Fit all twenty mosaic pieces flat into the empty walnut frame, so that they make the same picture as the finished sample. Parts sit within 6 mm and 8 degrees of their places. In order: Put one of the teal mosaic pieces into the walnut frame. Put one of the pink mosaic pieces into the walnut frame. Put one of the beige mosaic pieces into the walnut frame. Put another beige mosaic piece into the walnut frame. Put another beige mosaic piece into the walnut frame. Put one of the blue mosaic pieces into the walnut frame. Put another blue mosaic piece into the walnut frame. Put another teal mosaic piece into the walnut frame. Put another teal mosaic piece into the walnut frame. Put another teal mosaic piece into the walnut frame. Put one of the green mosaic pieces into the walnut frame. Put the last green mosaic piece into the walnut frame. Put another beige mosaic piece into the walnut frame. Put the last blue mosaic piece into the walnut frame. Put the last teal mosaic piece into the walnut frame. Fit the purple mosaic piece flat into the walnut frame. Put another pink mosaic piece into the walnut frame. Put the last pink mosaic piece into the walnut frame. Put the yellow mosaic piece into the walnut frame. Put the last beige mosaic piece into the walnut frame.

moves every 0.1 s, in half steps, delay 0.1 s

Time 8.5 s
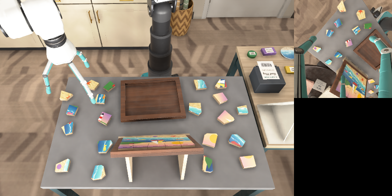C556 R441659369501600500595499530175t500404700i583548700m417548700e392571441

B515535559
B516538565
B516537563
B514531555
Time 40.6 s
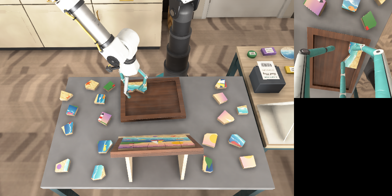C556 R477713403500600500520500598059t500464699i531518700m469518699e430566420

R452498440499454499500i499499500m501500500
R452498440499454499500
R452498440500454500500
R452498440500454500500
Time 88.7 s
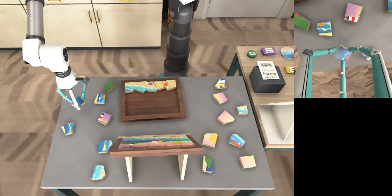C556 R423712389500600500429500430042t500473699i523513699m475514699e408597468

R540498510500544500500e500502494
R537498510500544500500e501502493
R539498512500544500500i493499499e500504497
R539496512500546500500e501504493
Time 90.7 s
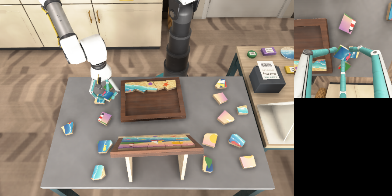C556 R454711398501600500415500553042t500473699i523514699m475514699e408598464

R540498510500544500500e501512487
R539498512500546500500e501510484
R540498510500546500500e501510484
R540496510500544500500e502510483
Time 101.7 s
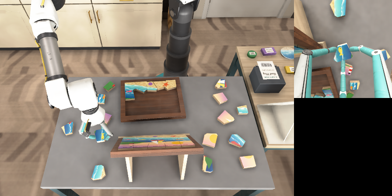C556 R450712353500600500415500553045t500472699i525515699m475515699e417603431

R498494572501454499500
R506498569501454499500
R516498565500454500500
R526496560500454500500
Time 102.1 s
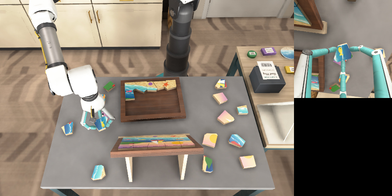C556 R449711365500600500404500527045t500472699i525515699m475515699e413602441

R537496557500456500500e491502530
R545496554501456499500e494504521
R551496554503454500500e496502513
R557498551503454500500e497498506
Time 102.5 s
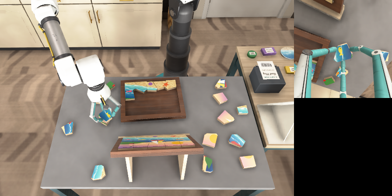C556 R455711375500600500400500500045t500472699i525515699m475515699e412603445

R562498551500454500500
R564498552500454500500
R567498552500454500500
R565498551501454499500
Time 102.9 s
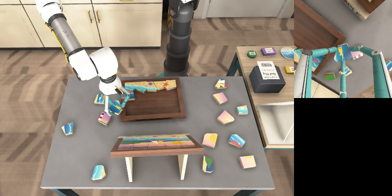C556 R467711385500600500405500468045t500472699i525515699m475515699e412601445

R565498551501456499500e504500487
R562498551501456499500e504502487
R561500552500454500500e504502484
R555504552500454500500e507500481
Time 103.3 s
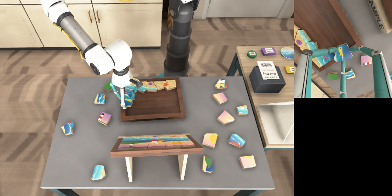C556 R476711393500600501415500447045t500472699i525515699m475515699e413601442

R552510552500456500500
R547518550501460499500
R539522543501466499500i495495499m506496499
R531520532501474499500
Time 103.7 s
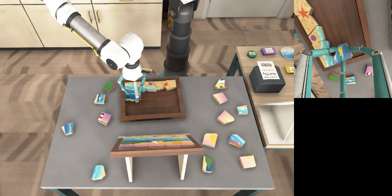C556 R486715402500600501434500425045t500472699i525515699m475515699e415601437

R519514521500482500500
R510506512
hold
hold
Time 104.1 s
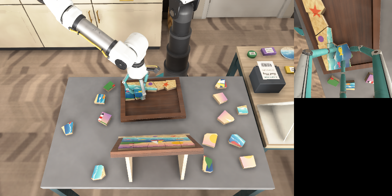C556 R488717405500600501441501420045t500471699i526514699m475515699e416601434

hold
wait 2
R501498499
hold
hold
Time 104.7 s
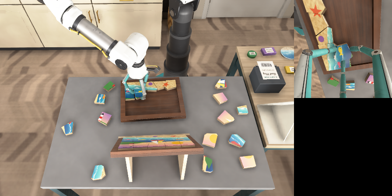C556 R488717404500600501440501420045t500471699i526514699m475515699e416601434

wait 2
R501502501
R501506501499502501500
R500508503
R502508504
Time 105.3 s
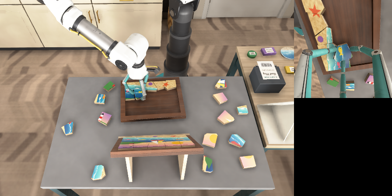C556 R488718404500600500440500420045t500471699i526514699m475515699e416601433

R497504509500502500500
R493502510
R493498510
R496498507i493496499m504496499
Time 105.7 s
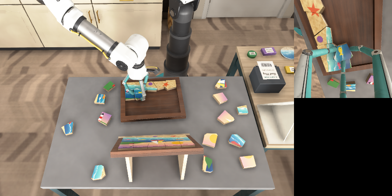C556 R487718405499600500439500421045t500471699i526514699m476515699e416601434

hold
hold
hold
Rt500503499i495497499m503497499
Rt500501500i499499500m501499500
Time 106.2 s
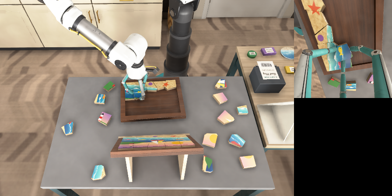C556 R487718405500600500439500421045t500471699i526514700m476515699e416601434

Rt500499500i501500500m499500500
Rt500499500i501501500m499501500
Rt500498500i502501500m498501500
Rt500498500i502501500m497502500
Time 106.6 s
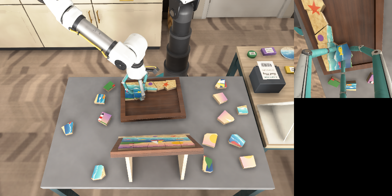C556 R487718406500600500439500421049t500469699i528516700m474515699e416601434

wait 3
Rm499501500
hold
hold
R501488501
R504478501
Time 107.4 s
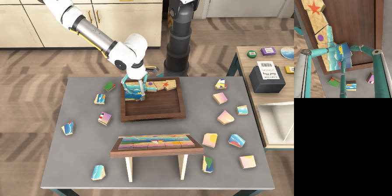C556 R487718406500600500439500421053t500468699i529516700m472517699e416601434

R520470494500502500500t500499500
R541470486500504500500m499500500
R567476473500508500500t500499500i500501499
R588486462500512500500t500498500i501501499
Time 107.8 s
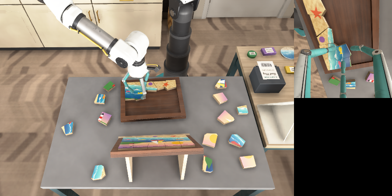C556 R491714404500600500438500422054t500467699i529516700m471517699e418601430

R601492460500514500500
R606496460500514500500i501501500m499500500
R606496460500514500500e582502390
R606496460500514500500t500499500e588498399
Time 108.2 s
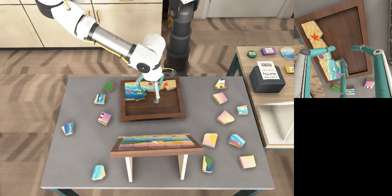C556 R508713397500600501432500427056t500465699i530517699m470517699e431603410

R606496460499514499500i501500500e592496408
R607498463499512499500t500499500m499501500
R607498463499512499500
R607498463500514500500
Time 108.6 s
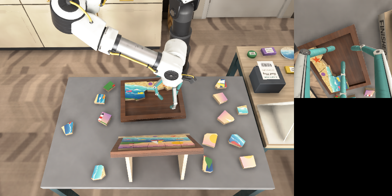C556 R529713389500600501425500433058t500464699i531517699m470518699e449603393

R606498460500514500500
R605496459499514499500t500499500i501501500m499500500e592502449
R603496455499514499500
R601496452499514499500
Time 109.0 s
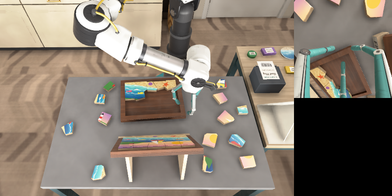C556 R548713381499600501420500440059t500464699i531518699m469518699e467603383

R599498445499514499500
R595498441499514499500
R592498435499514499500
R589498432499514499500e584506481
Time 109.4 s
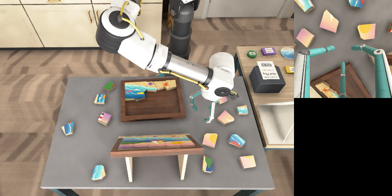C556 R563713372500600501416500446060t500464699i531518699m469518699e484605378

R584498428499514499500e586508485
R583496424497514500500
R579502429497512500500
R575508433499512499500
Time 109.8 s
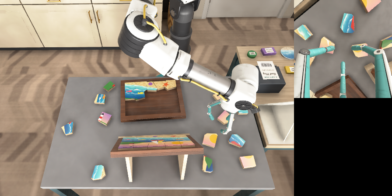C556 R580713358499600501411500455060t500464699i531518699m469518699e500607376

R562518446499510499500
R548526458499508499500
R533526474
R522520485497504500500
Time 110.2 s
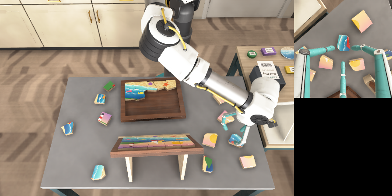C556 R589717350499600501409500459060t500464699i531518699m469518699e511612377

R511510494
hold
R501498501499500499500
R500498503
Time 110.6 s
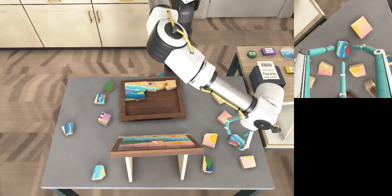C556 R591719348499600501408500460060t500464699i531518699m469518699e513613377

hold
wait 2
R499496504
hold
hold
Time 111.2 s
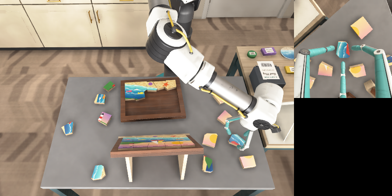C556 R591719348500600501408500460060t500464699i531518699m469518699e513613377

hold
R500500503
R499504504
R499510504
R499514504
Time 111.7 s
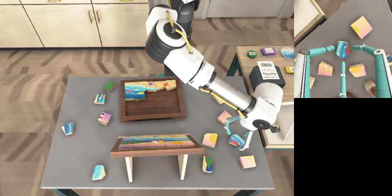C556 R591719348500600501408500460060t500464699i531518699m469518699e513613377

R500518503
R502518504
R502514504
R500508503
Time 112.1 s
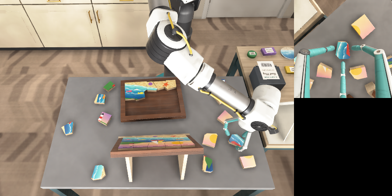C556 R591723349500600501408500460060t500464699i531518699m469518699e514615378

hold
hold
hold
Rt500505500i496498500m504498500
hold
